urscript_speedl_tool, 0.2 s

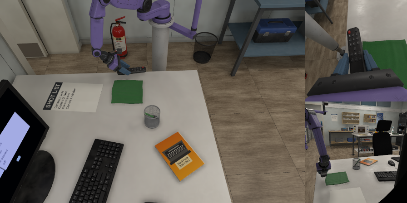R -145 846 894, 68 72 12, 17 0 -99, 45. Camera 924, 0 79 61, 100 -1 0

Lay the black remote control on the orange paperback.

speedl(in_tool([0.114, 0.079, -0.063, -0.17, -0.03, 0.18]), a=5)
rq_move(154)
